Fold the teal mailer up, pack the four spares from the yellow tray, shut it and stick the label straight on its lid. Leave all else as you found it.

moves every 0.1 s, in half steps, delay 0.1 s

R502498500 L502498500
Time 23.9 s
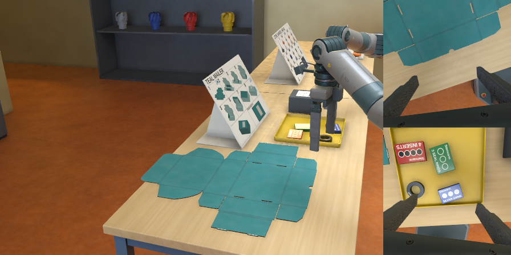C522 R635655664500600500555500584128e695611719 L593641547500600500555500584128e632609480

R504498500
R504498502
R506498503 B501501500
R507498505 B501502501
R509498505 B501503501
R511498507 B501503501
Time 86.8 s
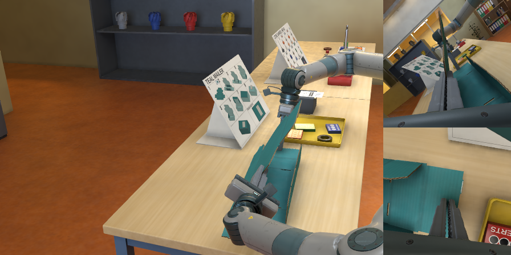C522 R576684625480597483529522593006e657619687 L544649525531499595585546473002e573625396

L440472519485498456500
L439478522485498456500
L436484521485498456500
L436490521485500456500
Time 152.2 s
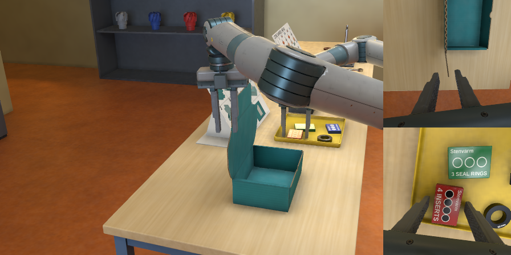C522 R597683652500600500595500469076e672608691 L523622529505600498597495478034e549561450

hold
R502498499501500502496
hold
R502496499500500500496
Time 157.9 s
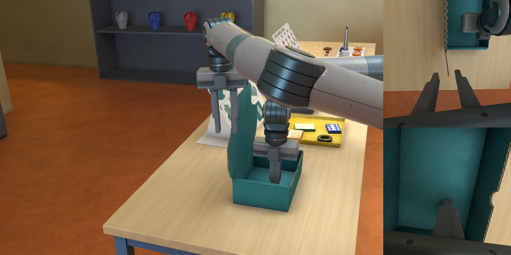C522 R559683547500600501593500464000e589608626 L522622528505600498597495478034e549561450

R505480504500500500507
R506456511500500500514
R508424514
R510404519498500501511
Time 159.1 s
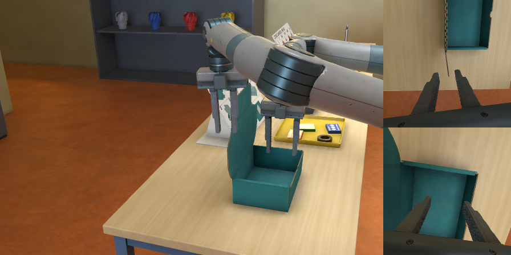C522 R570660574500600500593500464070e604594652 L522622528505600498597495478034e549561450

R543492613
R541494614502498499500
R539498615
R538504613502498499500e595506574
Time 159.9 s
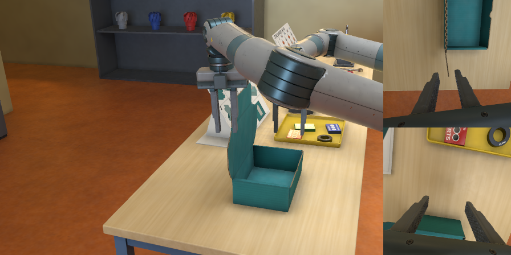C522 R582660611500600500594500467080e632596677 L522622528505600498597495478034e550562450

R538512616e604510549
R537514614
R537520607502498499500
R539532602
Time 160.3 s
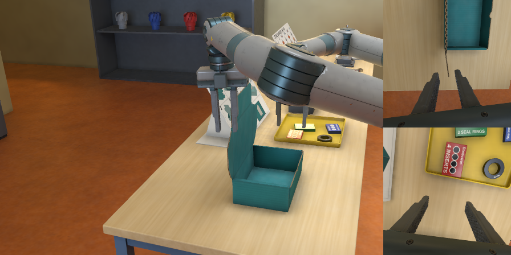C522 R589663634500600499595500468080e656599688 L523621529505600498597495478034e549561450

R535544590502498499500
R532556580
R524564562
R516564546
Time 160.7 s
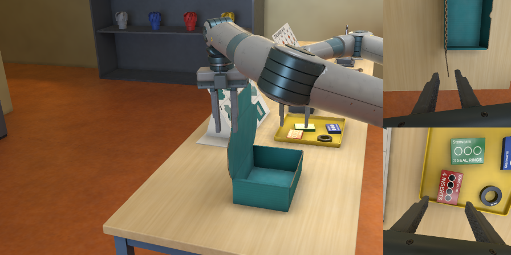C522 R594671647500600500595500469080e666602690 L523622529505600498597495478034e549561450

R509558529
R507550517
R504538507
R503526501
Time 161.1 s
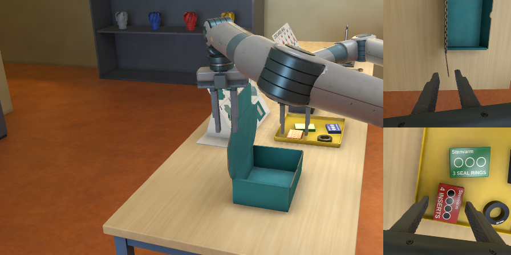C522 R596682653500600500595499469080e671607691 L522622529505600498597495478034e549561450

R502514499
hold
hold
hold
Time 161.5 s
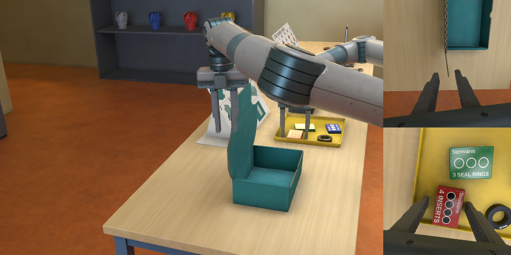C522 R596684653500600500595500469080e672608691 L523622529505600498597495478034e549561450

R501498497500500500492
hold
R501498497500500500492
hold
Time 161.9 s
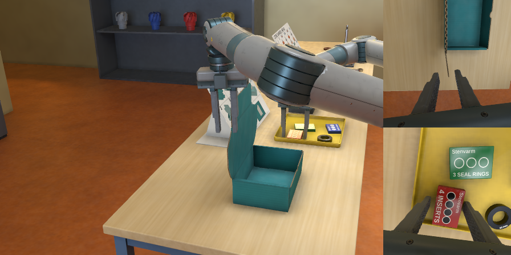C522 R596684653500600500595500469064e672608691 L523622529505600498597495478034e549561450

R502498499500500500492
hold
R502498499500500500492
hold
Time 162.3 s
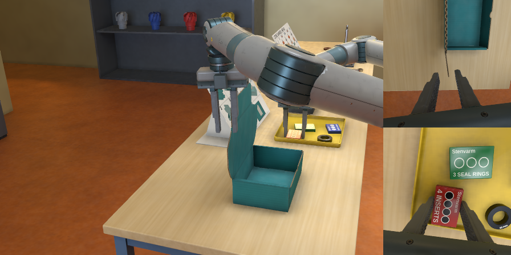C522 R596684653500600500595500469055e672608691 L523622529505600498597495478034e549561450

hold
hold
R502500499500500500492
hold
R501500497
hold
R500502496
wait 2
R504496503
R507490508
R508482511
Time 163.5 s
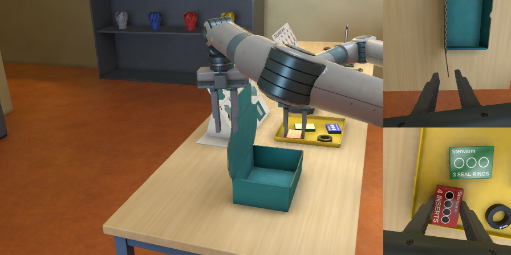C522 R596684653500600500595500469055e672608691 L523622529505600498597495478034e549561450

R506472511
R505462504
R502454499
R498444496
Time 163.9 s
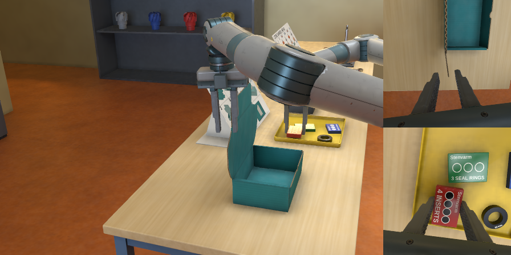C522 R597679655500600500595500469055e674606691 L523621529505600498597495478034e549561450

R497442495
R500456496
hold
hold
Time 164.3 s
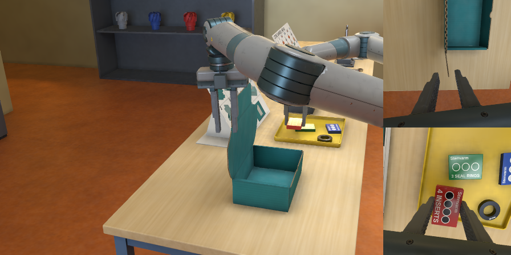C522 R597671654500600500595500469055e673603692 L523622529505600498597495478034e549561450

hold
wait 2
R500496496
hold
hold
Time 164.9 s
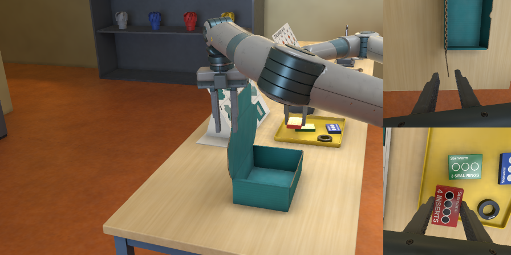C522 R597671654500600500595500469055e673603691 L523622529505600498597495478034e549561450

hold
R497480486
R493466470
R485448447
R481440431
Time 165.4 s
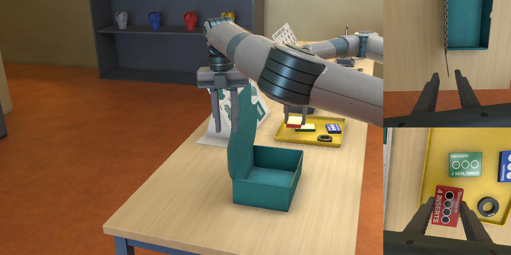C522 R596668651500600500595500469055e670602691 L523622529505600498597495478034e549561450

R473442417
R470452411
R470470403500502500500
R473484399
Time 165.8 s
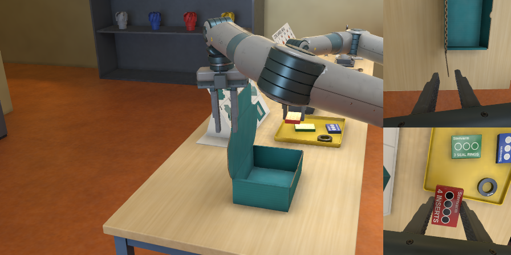C522 R591659638500600500595500469055e656599688 L522622529505600498597495478034e549561450

R473492394500504500500
R472496393
R467494393
R464492395498502501500
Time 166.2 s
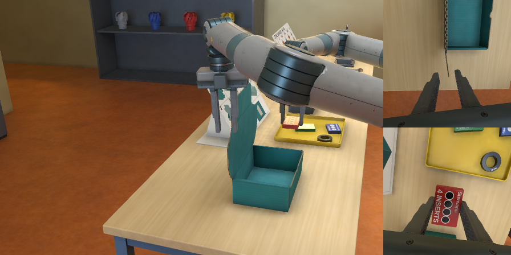C522 R586658622500600501594500467055e644599683 L522622529505600498597495478034e549561450

R462490396498504501500
R462492396
R464494395
R464498395500502500500
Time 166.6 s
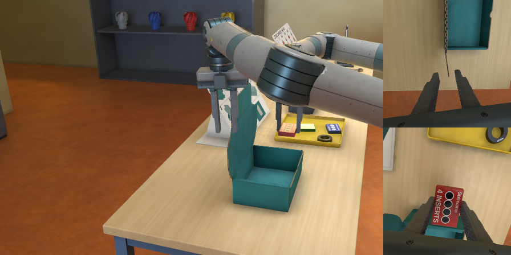C522 R579657602500600500594500465055e622598670 L522622528505600498597495478034e549561450

R464500395
R464502395
R464504395
R465504394
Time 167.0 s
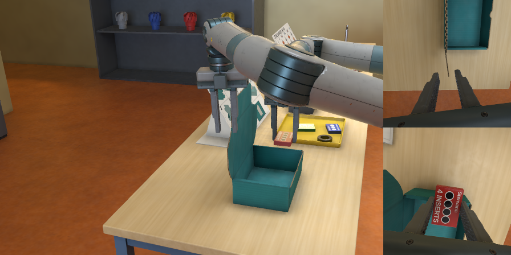C522 R572657583501600501594499465055e607598656 L522622528505600498597495478034e549561450

R464504395
R463504397499500503500
R465510401
R468520408
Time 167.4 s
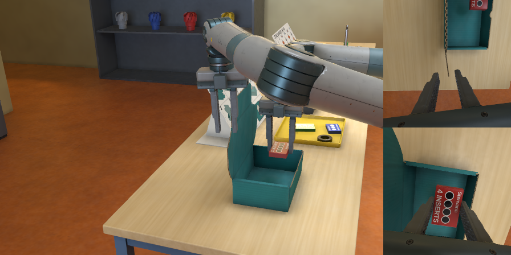C522 R565659565501600501594499465055e596599641 L522622528505600498597495478034e549561450

R472536419
R478552434
R486568453
R493576470
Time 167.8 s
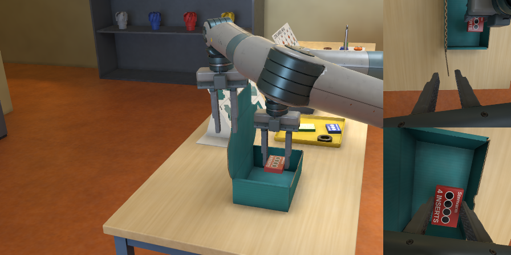C522 R560666551501600501594500465055e590604629 L522622528505600498597495478034e549561450

R497580481
R496574488e495516487
R498558492
R499538498
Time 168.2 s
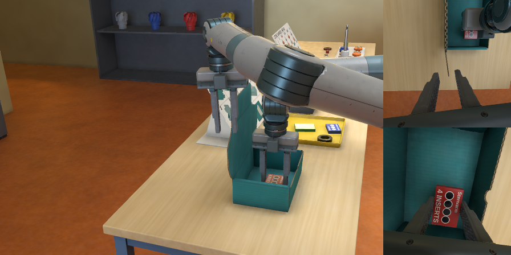C522 R559680548500600501594500465055e589609626 L522622528505600498597495478034e549561450

hold
R502506504
hold
R503498501
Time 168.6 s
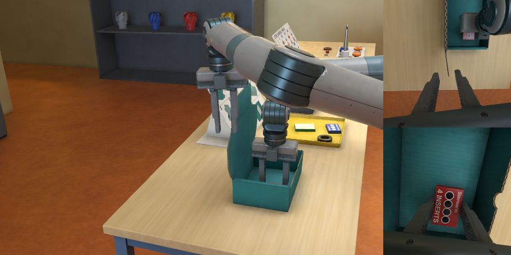C522 R559684548500600500594500465055e589610626 L522622528505600498597495478034e549561450

hold
hold
hold
R504496503
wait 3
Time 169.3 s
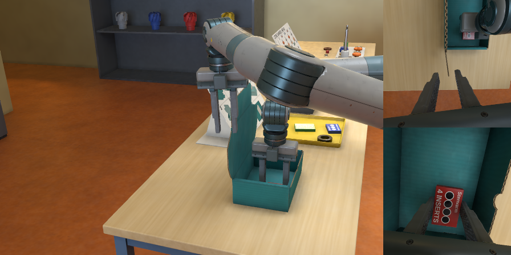C522 R559684548500600500594500465055e589610627 L522622528505600498597495478034e549561450

R504498503500500500515
R504498503500500500512
hold
hold
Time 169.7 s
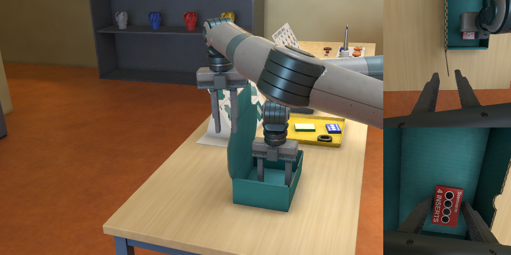C522 R559684548500600500594500465067e589610627 L522622528505600498597495478034e549561450

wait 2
R503480501
R503456501
R507422505
R513402511
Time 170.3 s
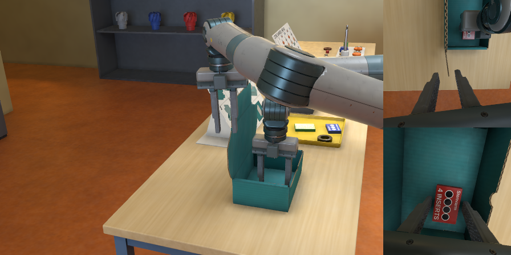C522 R559678548500600500594500465067e589606627 L522622528505600498597495478034e549561450

R521398527500498500500
R531410540500496500500
R545434562500490500500
R555456577500488500504
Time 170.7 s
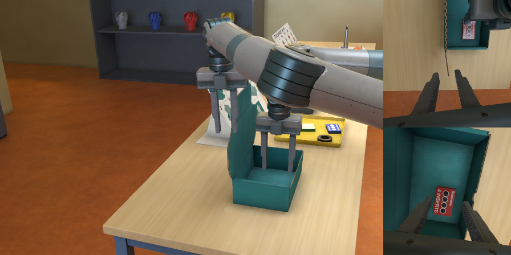C522 R564662554499600500594501467067e592597634 L522622528505600498597495478034e549561450

R562478589499484498500
R562488594501484497497
R567494598501482497500
R571494602502482499500
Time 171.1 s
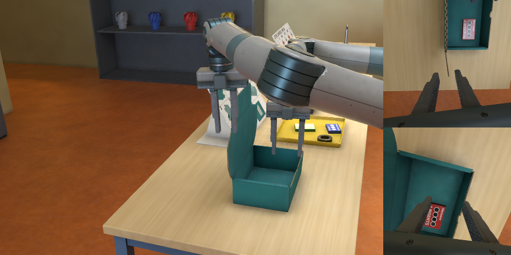C522 R574659570500600500597500476068e602596650 L522622528505600498597495478034e549561450

R572496604500482500500e585500598
R574496603500482500500 Le497500504
R573496602501482497500
R575500601501482497500
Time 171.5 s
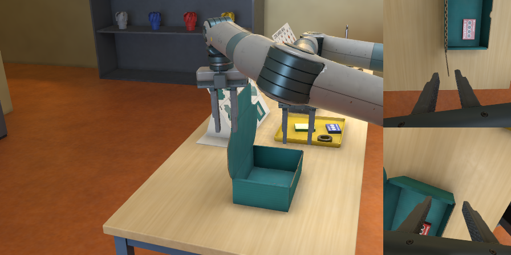C522 R587659588499600500599501487068e618596667 L523622528505600498597495478034e549561450

R570498601501482497500e608502578
R571504598502482499500
R570512596502480499500
R568518597502480499500
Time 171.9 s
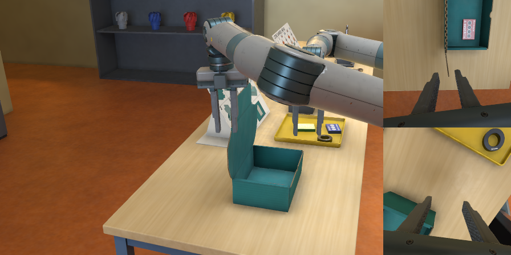C522 R598659605499600500600501499068e638597680 L523622528505600498597495478034e549560450

R568520600502480499500
R569520603502480499500
R573524601502482499500
R574528599502482499500
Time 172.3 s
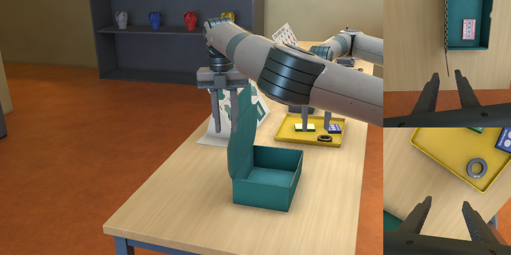C522 R610663623500600500599500511068e663601690 L523622529505600498597495478034e549560450

R566538589500484500500
R558548578500488500500
R545560562
R536566549502496499500
